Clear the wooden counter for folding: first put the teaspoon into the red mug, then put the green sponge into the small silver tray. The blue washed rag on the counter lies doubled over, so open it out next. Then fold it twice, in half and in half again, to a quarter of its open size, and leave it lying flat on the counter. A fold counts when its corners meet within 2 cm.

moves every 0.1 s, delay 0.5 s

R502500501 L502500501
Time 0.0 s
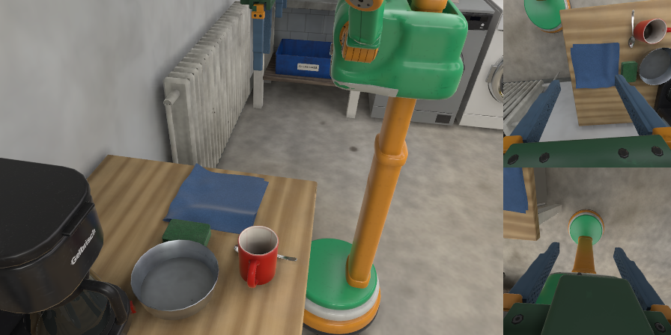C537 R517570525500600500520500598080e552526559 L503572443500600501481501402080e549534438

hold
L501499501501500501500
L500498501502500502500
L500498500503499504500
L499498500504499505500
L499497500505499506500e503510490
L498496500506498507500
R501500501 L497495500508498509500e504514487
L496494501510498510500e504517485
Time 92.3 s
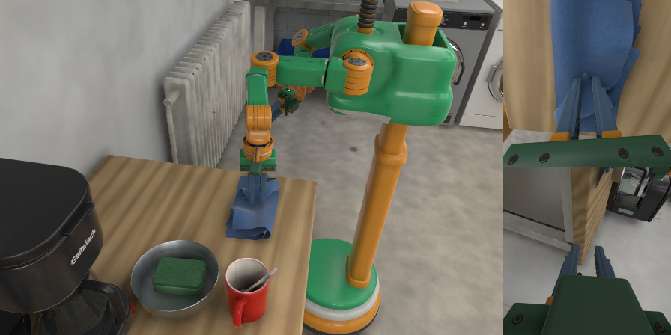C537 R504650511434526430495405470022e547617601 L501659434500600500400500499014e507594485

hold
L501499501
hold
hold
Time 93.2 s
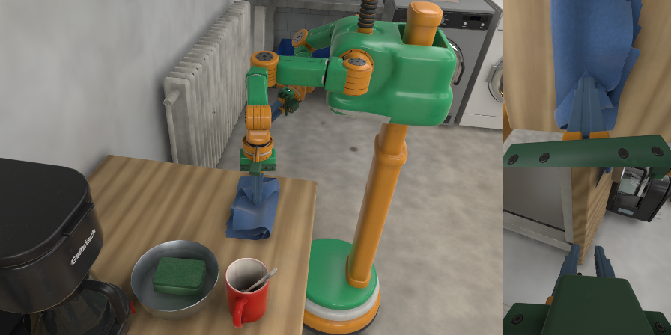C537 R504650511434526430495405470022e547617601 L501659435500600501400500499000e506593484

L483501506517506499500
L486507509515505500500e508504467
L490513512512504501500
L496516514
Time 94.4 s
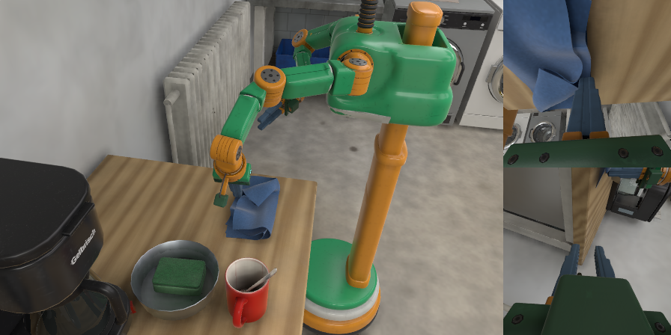C537 R504650511434526430495405470022e547617601 L490659441508588546401500517000e508592457

L514499509505500499500
L516497512507500499500
L515495514508500499500
L512493517510500498500e502493498
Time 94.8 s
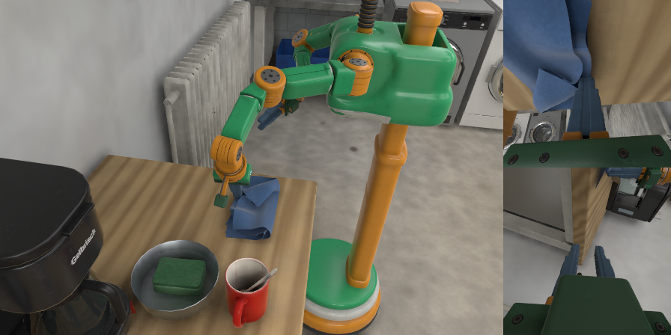C537 R504650511434526430495405470022e547617601 L490659441508588546401500517000e508593457

L508491521511501498500e502490493
L504489521509501498500e501490497
L502488519507500498500e500492501
L501492513504500499500
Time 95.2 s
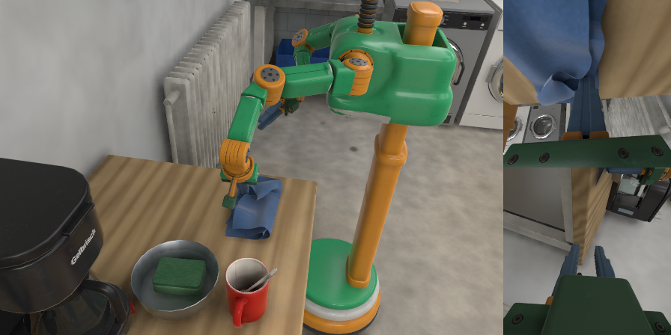C537 R504650511434526430495405470022e547617601 L495658445508584554401499516000e507592458

hold
hold
hold
hold
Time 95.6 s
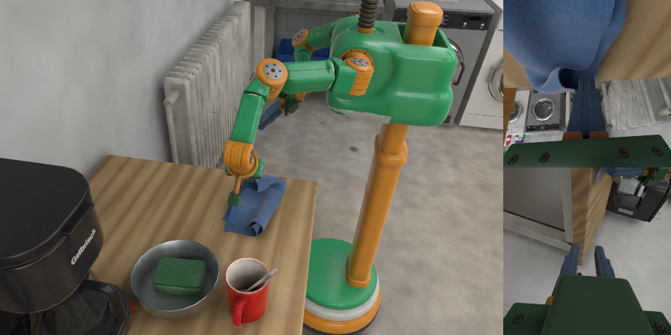C537 R504650511434526430495405470022e547617601 L497654454511575565401500516000e508587458

hold
hold
L491494502495500501500
L483489502490500502500
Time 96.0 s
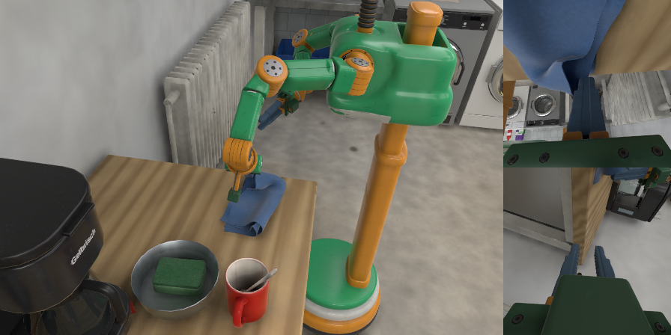C537 R504650511434526430495405470022e547617601 L497653455511575565401500516000e508587458

L485487499486500503500
L491487495483500503500
L494486492481500503500
L495486491481500503500
L496486490482500503500
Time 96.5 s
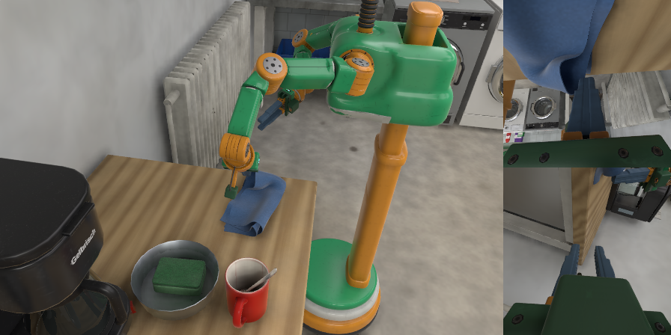C537 R504650511434526430495405470022e547617601 L492651455510581558401500517000e507584462

L496487491483500502500
L498492495489500501500
L500497499
hold
